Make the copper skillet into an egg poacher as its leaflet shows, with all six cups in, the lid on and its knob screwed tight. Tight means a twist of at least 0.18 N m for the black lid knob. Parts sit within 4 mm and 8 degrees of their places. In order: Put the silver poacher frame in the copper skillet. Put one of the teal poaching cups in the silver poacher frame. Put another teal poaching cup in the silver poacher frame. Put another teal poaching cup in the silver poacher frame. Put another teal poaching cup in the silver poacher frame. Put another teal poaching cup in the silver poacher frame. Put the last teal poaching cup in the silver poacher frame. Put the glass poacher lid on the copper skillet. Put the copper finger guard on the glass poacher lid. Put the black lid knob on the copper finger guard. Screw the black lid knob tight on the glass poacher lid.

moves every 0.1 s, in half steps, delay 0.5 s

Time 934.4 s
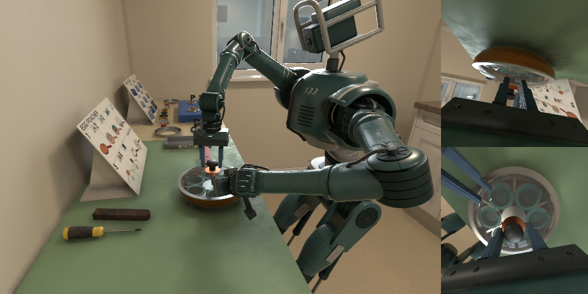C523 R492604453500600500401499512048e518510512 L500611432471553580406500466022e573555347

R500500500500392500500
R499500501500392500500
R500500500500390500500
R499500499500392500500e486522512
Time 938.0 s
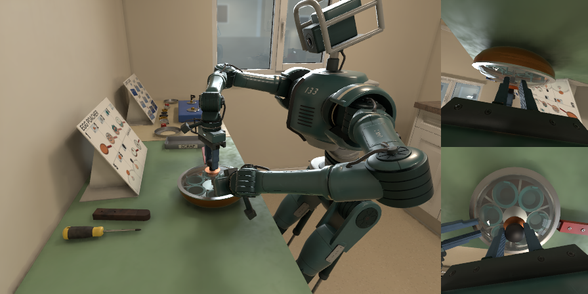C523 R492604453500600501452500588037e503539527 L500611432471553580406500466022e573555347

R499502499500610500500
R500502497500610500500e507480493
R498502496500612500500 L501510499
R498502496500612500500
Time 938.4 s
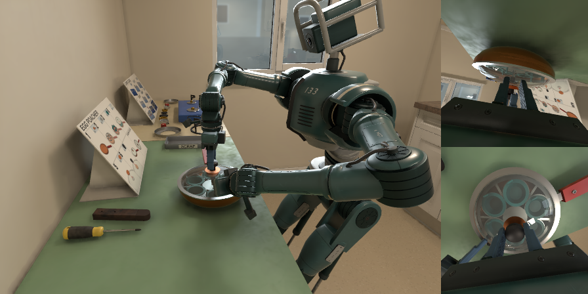C523 R492604453501600500522500598037e503536527 L500611432471553580406500466022e573555347

R498504496500610500500 L503512500
R497504497500610500500e508478488
R497504497500610500500
R496504496500610500500
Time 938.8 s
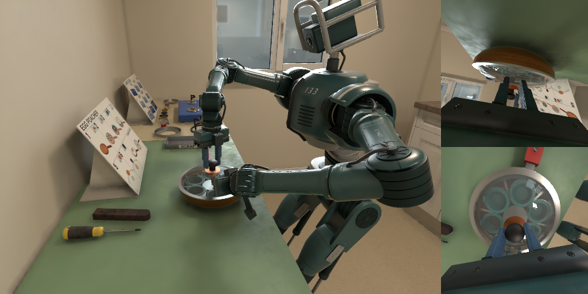C523 R493604454501600500586500551037e504533526 L500611432471553580406500466022e573555347

R496504496500610500500
R494504497500612500500
R494504497500612500500
R493504499500608500500e514474485
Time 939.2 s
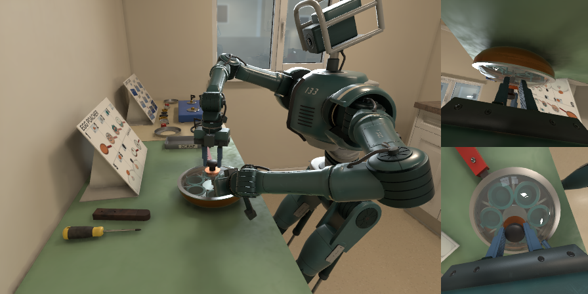C523 R493604453500600499596500471037e506529524 L500611432471553580406499466021e574555347

R493504499500590500500
R493504499500572500500
R493504502501564501500
R493502502501562501500
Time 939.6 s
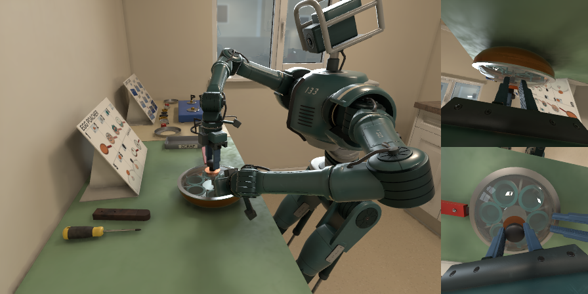C523 R493604453500600500543500410037e507525522 L500611432470553580406499466022e574556347

R493502502501562501500
R493502502501560501500
R493502502501540501500
R494502500500518500504
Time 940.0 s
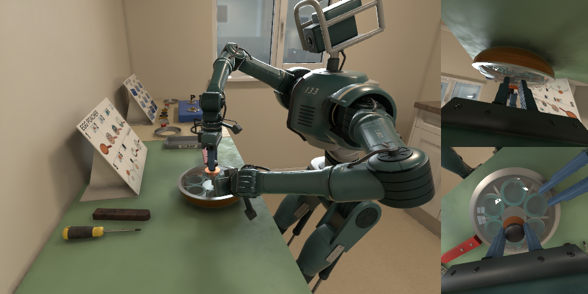C523 R493604453500600500478500402037e510520520 L500611432470553580406499466022e574555347

hold
hold
hold
hold
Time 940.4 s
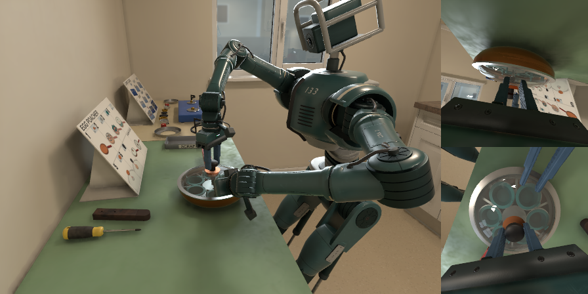C523 R492604453500600500439500421037e512517518 L500611432471552580406500466022e574555347

hold
hold
R496502499499504501519
hold
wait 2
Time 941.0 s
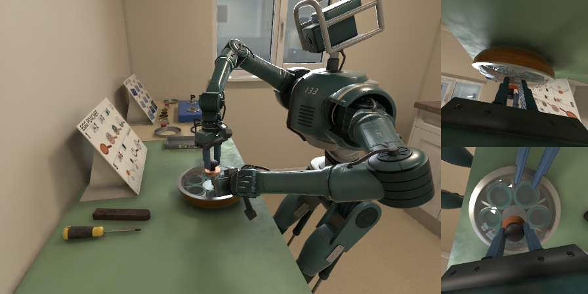C523 R492604453500600500434500425037e512517518 L500611432471553580406500466022e574555347

R499488501 L506504497
R499468501 L507490493
R499448513 L508468486
R500436530 L509450478
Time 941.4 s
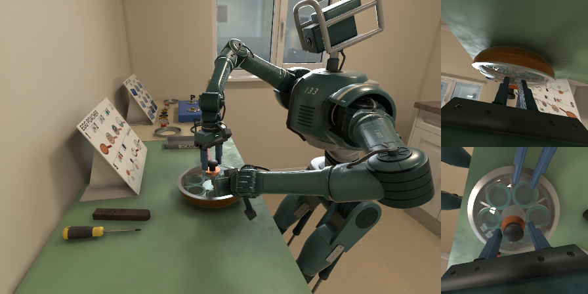C523 R492604453499600500433499426056e512517518 L500611432471553580406500466022e574555347

R497438550 L512440470
R492444567 L512436464
R491456565 L509444467
R493468551 L505460477
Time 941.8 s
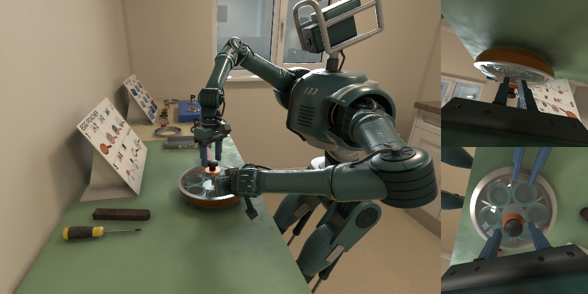C523 R492599453499600500433499426056e513515519 L501609431471553580406500466022e575555347

R494482530 L502478489
R498494511 L501492496
hold
R500500500
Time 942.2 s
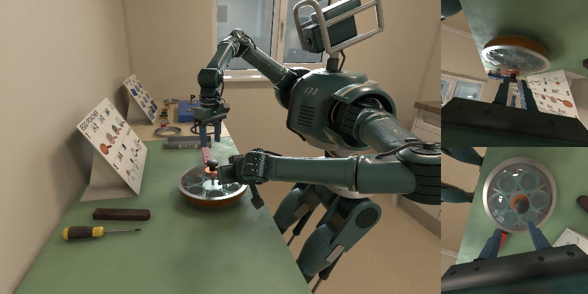C523 R490586465499600499433499426056e516508530 L504596424471554579406500466022e583552345

hold
hold
hold
hold
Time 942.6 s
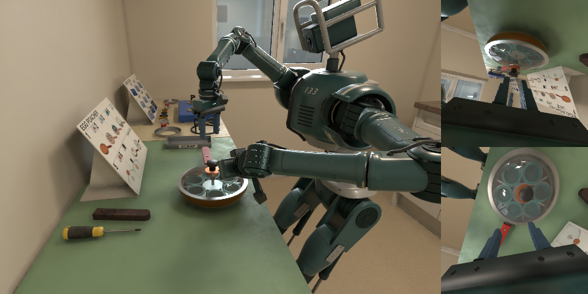C523 R490583471499600500433499426056e517506538 L504592421471554579406500466022e587552345

hold
hold
hold
hold
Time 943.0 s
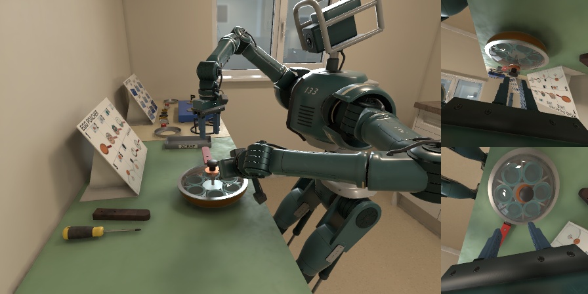C523 R490583471499600500433499426056e517506538 L504592422471554579406500466022e587552345

hold
hold
hold
hold
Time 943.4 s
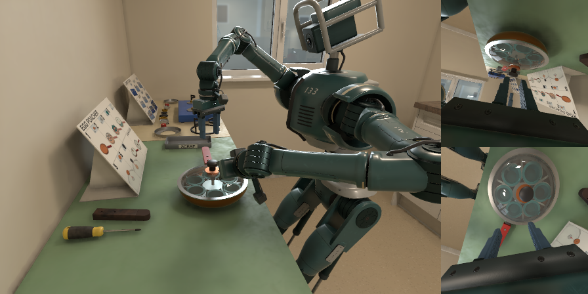C523 R490583471499600500433499426056e517506538 L504592422471554579406500466022e587552345

done
